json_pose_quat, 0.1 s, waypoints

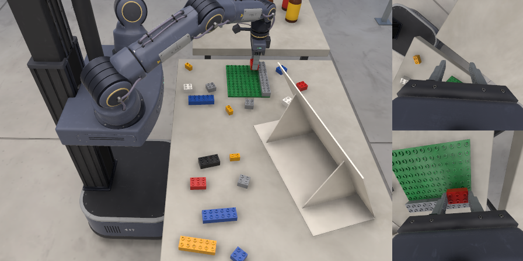R 530 192 50, -1 0 -100, 2 100 0, 46. L 366 336 122, 0 0 -100, 82 57 0, 55. Base. Camera 328 -894 851, -2 67 -75, 100 3 0
{"right": {"position": [0.530, 0.192, 0.050], "rotation": [0.003, -0.010, -1.000, 0.000], "gripper": 0.046}, "left": {"position": [0.366, 0.336, 0.122], "rotation": [0.002, 0.463, 0.886, 0.000], "gripper": 0.055}, "base": [0.000, 0.000, 0.000]}

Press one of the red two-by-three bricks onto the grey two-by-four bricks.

{"right": {"position": [0.530, 0.192, 0.042], "rotation": [-0.002, 0.002, -1.000, -0.003], "gripper": 0.036}, "left": {"position": [0.366, 0.335, 0.122]}, "base": [0.000, 0.001, 0.000]}
